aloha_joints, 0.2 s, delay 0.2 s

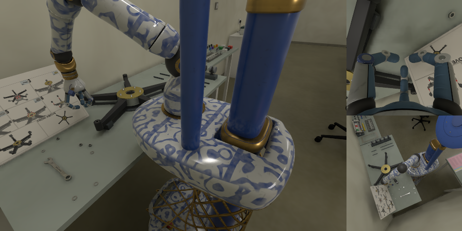R joints -34 49 -26 93 27 45 -29, 551 135 878, 0 -1 -100, 91 42 0, 24, tips 0 -20 133, 17 10 132, -17 10 133. Torso joints 576. Base. Camera -230 452 1296, 49 -66 -56, -82 -58 -3
[-0.594, 0.848, -0.461, 1.619, 0.476, 0.787, -0.508, 0.17, 0.000, -0.020, 0.133, 0.017, 0.010, 0.132, -0.017, 0.010, 0.133, 0.576, 0.000, 0.000, 0.000]

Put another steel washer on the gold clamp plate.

[-0.749, 0.921, -0.457, 1.490, 0.482, 0.842, -0.311, 0.17, 0.000, -0.020, 0.133, 0.017, 0.010, 0.132, -0.017, 0.010, 0.132, 0.576, 0.000, 0.000, 0.000]
